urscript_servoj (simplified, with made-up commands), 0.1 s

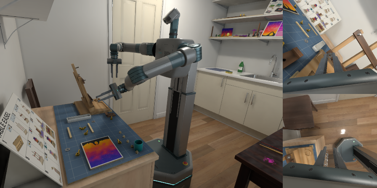R joints 90 78 -91 138 90 -90 -15, 392 -381 1016, 0 0 -100, -97 26 0, 30. L joints 74 -2 -120 101 1 -104 2, 633 -100 919, 96 0 -28, 25 -47 85, 21. Torso joints 763. Base. Camera 950 983 1324, -51 -80 -31, -85 52 5
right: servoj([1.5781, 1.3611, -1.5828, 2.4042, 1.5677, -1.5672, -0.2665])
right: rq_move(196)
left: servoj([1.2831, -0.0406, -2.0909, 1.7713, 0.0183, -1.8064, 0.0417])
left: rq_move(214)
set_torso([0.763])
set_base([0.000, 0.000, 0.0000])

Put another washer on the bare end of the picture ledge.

right: servoj([1.5778, 1.3596, -1.5831, 2.4042, 1.5676, -1.5665, -0.2650])
left: servoj([1.2855, -0.0659, -2.0991, 1.7401, 0.0259, -1.7977, 0.0109])
left: rq_move(255)
set_base([0.000, 0.000, -0.0001])
